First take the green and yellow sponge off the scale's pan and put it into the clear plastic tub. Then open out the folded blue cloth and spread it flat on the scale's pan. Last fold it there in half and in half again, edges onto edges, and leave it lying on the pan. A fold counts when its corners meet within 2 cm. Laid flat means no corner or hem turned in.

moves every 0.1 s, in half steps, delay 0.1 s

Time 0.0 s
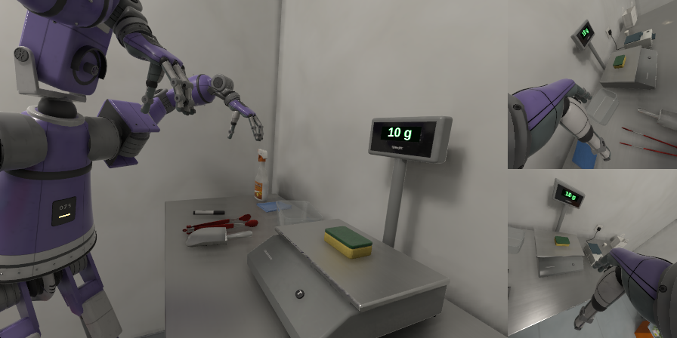C511 R455494369500600500591500458096t515488623i521606624m504606625r487607622e405460310 L491511468500600500409500541096t515512623i521394624m504394625r487393622e401479504

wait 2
L504504502498498500500
L510510504494496502500e512514506
L518518506490492504500e520526513
L524526507488490506500e528536515
L530534507486486508500e534542515
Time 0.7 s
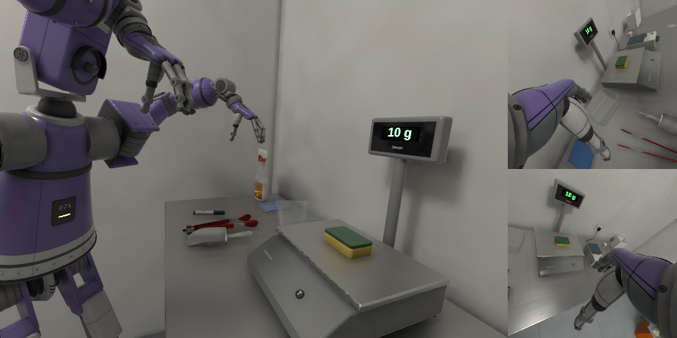C511 R455494369500600500591500459096t515488623i521606624m504606625r487607622e405460310 L493513469498600495407501538096t515512623i521394624m504394625r487393622e403482505

L538542503482484510500e544550513
L546548497480482511500e552556511
L552558489480482515500e562562508
L557564479482482518500e572566500
L563570466481480520500e582568490
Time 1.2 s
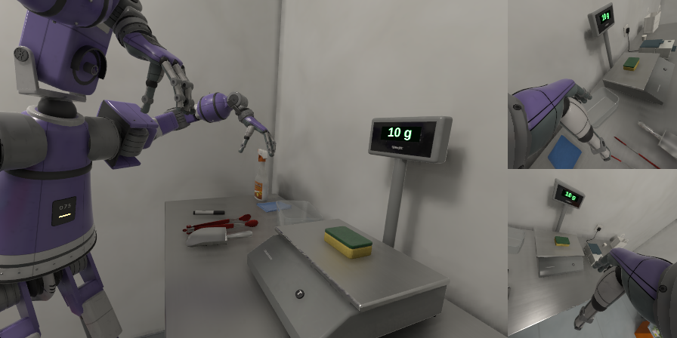C511 R455494369500600500591500459096t515488623i521606624m504606625r487607622e405460310 L504526467489597476403495523096t515512623i521394624m504394625r487393622e416495508

L565572450483480520500e587566480
L568572434487482522500e591560468
L568568420491482522500e595552454
L568564406497482520500e597546445
L567554392502482516500e598534430
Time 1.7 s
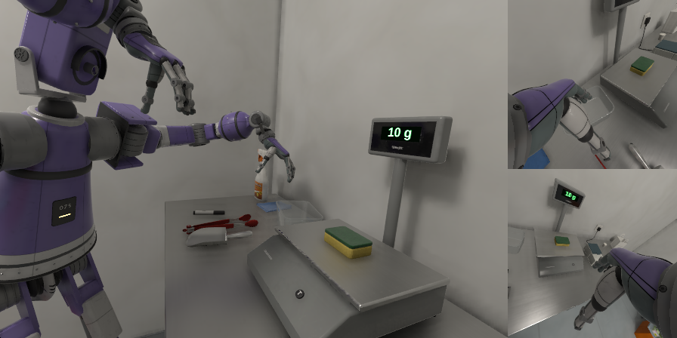C511 R455494369500600500591499458096t515488623i521606624m504606625r487607622e405460310 L522544451476589461403477508096t515512623i521394624m504394625r487393622e440512502

L561542384506484514500e592522420
L555532377510484510500e588508410
L551518375516484504500e581498402
L547506373518482498500e573488396
L541494377520482495500e561478394
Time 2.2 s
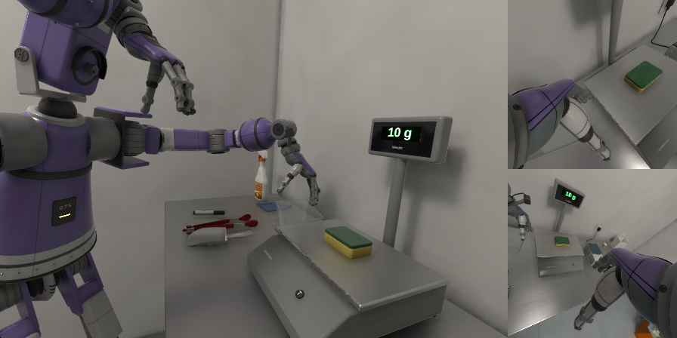C511 R455494369500600500591500458096t515488623i521606624m504606625r487607622e405460310 L537553419472589465406467491096t515512623i521394624m504394625r487393622e464517480

L537480385520482489500e551468391
L531476397522484483500e537466399
L526470405523486479500e527462403
L522474421523488479500e518466410
L522472431525490477500e510466414
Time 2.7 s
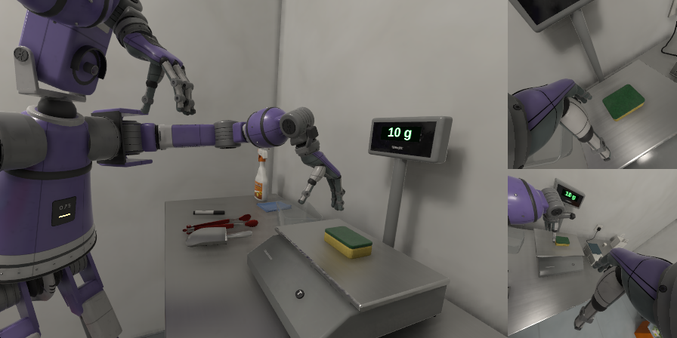C511 R455494369500600500591500458096t515488623i521606624m504606625r487607622e405460310 L547548392488597480406482472096t515512623i521394624m504394625r487393622e477509452

L519478444525492477500e504472424
L517478456521494477500e500476438
L513480466519496478500e497480448
L511484474516498482500e497482456
L509488480512500486500e497490470
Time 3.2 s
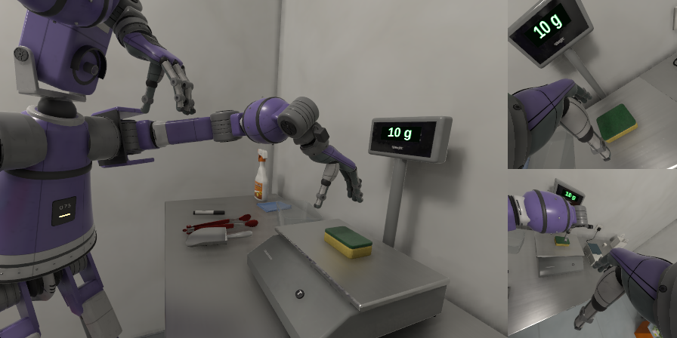C511 R455494369500600500591500458096t515488623i521606624m504606625r487607622e405460310 L552542380508600500407507465096t515512623i521394624m504394625r487393622e478502433

L504492488508500492500
hold
L500500500
hold
hold
L506520498t500499500i500501500m500501500r500501500
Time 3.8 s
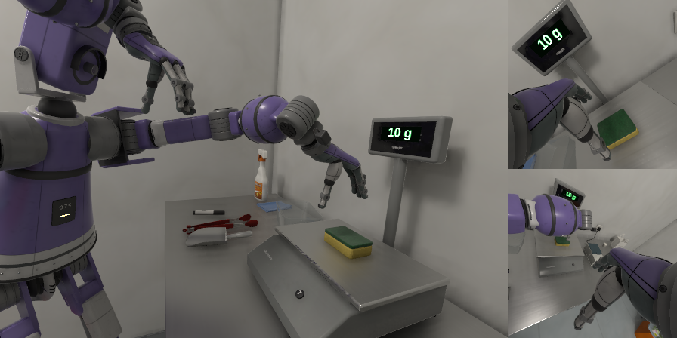C511 R455494369500600500591500458096t515488623i521606624m504606625r487607622e405460310 L553541378513599505407514466096t515512623i521394624m504394625r487393622e478500428

L512542496500500498500t500494501i500506501m500507500r500507500
L518564492t500489501i500507501m500512500r500512500
L522572493t500492501i500507501m500505500r500506500
L516570494t500495500i500506500m500505500r500505500
L510558496t500495501i500504501m500501500
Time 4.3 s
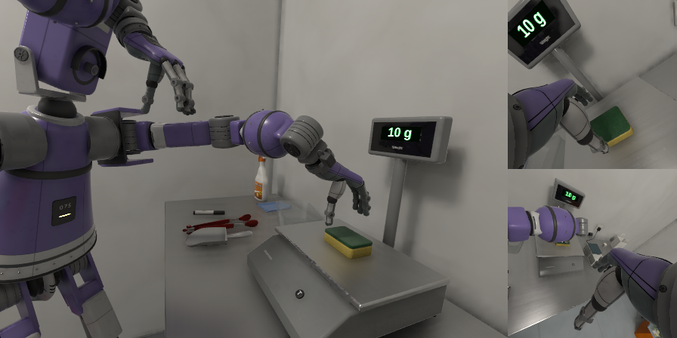C511 R455494369500600500591500458096t515488623i521606624m504606625r487607622e405460310 L557553377513599505407514466085t515503624i521402625m504403625r488403622e478507425

L504546500t500485501i500507501m500505500
L500538500t500497500i500501500m500501500
L500522500t500492500i500505500m500503500e500504498
L500510500t500509499i500497499m500499500
hold
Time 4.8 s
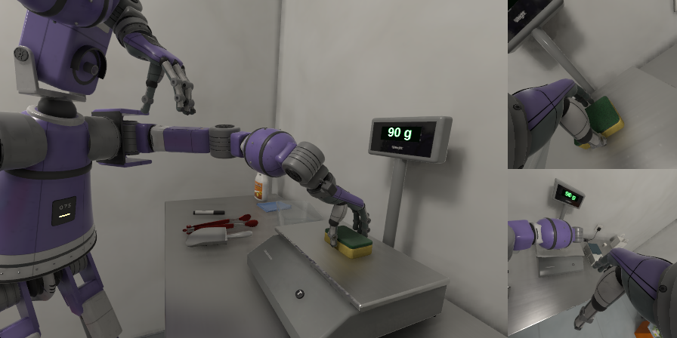C511 R455494369500600500591500458096t515488623i521606624m504606625r487607622e405460310 L558564377513599505407514466072t515494625i521408626m504406625r488405622e479513423

Lt500508499m500499500
Lt500498500i500502500m500503500r500503500
Lt500490500i500509500m500509500r500508500
Lt500487500i500512500m500512500r500512500
Lt500489500i500511500m500512500r500512500
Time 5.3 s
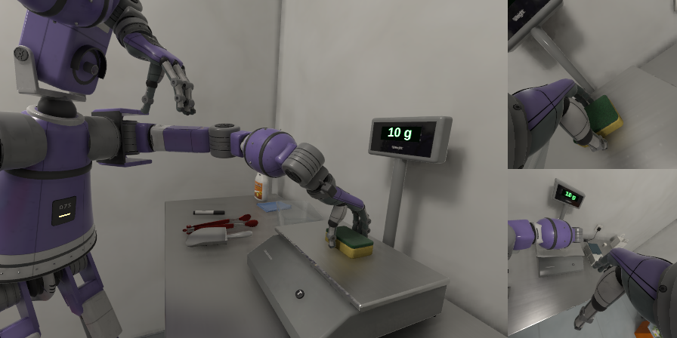C511 R455494369500600500591500458096t515488623i521606624m504606625r487607622e405460310 L558565377513599505407514466073t515497624i521410626m504409625r488408622e478512423

Lt500497500i500501500m500501500r500506500
Lt500491500i500504500m500502500r500505500
Lt500490500i500504500r500504500
hold
Lt500492499i500505499m500503499r500504500
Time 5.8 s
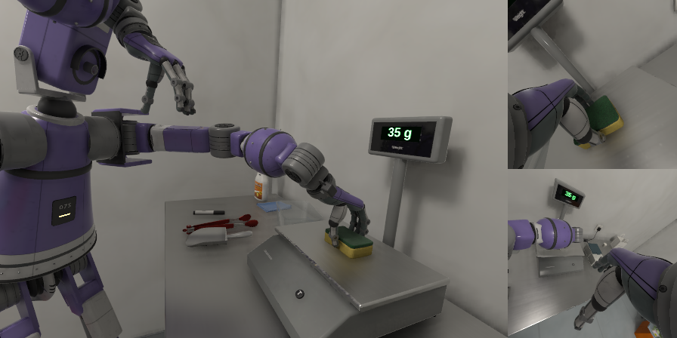C511 R455494369500600500591500458096t515488623i521606624m504606625r487607622e405460310 L558564377513599505407514466056t515488625i521418626m504417625r488419622e478512423

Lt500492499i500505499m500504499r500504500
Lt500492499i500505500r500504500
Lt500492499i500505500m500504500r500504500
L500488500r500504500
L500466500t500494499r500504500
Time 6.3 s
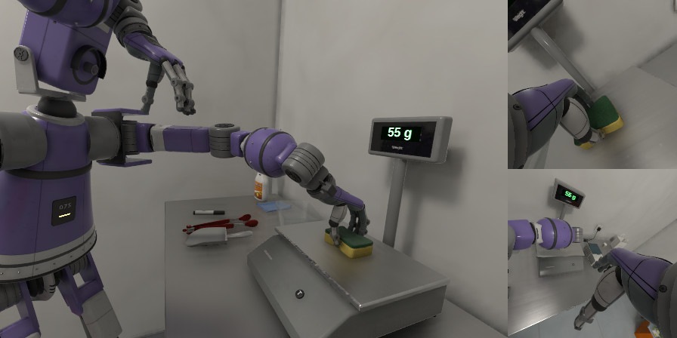C511 R455494369500600500591500458096t515488623i521606624m504606625r487607622e405460310 L558564377513599505407514466049t516484624i521421625m504420625r487422622e478512423

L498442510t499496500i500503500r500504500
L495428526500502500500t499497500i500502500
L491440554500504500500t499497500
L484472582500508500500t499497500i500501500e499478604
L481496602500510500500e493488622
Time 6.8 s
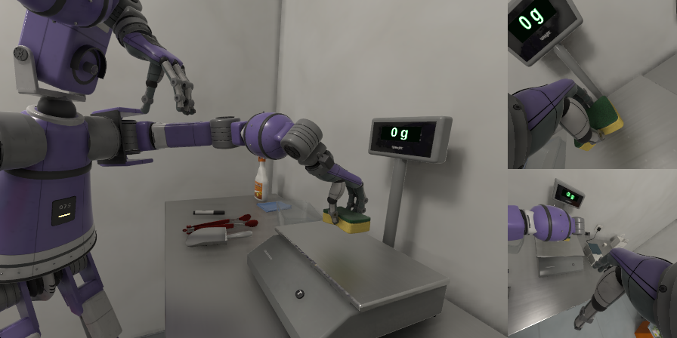C511 R455494369500600500591500459096t515488623i521606624m504606625r487607622e405460310 L557551382514599505407515467049t516486625i521422625m504421625r487425622e479506431

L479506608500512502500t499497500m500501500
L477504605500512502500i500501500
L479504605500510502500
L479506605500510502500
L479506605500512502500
